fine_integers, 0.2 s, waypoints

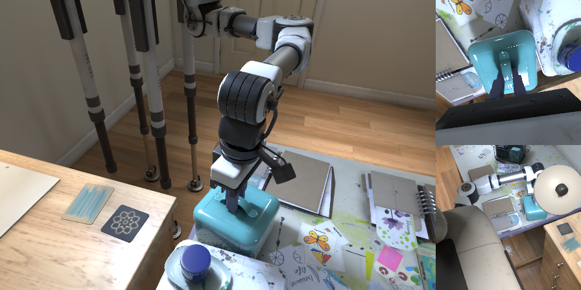R 503 -564 104, 1 1 -100, -25 -97 -1, 18. Camera 563 -915 528, -21 74 -63, 95 30 3
50309,-56424,10418,-31084,3971,-83,1757

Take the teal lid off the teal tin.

50520,-56337,17418,-31120,3964,-59,0
